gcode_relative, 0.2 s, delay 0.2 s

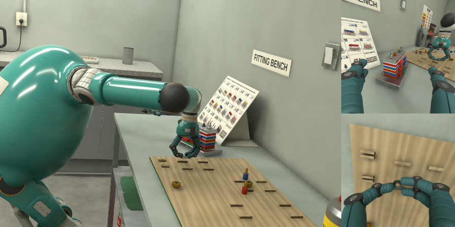R 429 -335 44, 1 0 -100, 99 -15 1, 13, tips 0 -17 130, 12 13 131, -12 13 130. L 556 10 129, 42 -90 -9, -91 -42 0, 126, tips 0 75 145, 12 -74 147, -12 -74 147. Base. Camera -487 -1551 583, 55 80 -24, 84 -54 11

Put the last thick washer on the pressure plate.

T1 G91 G1 X4.6 Y7.6 Z2.1 A0.0 B0.0 C0.0 S10.1
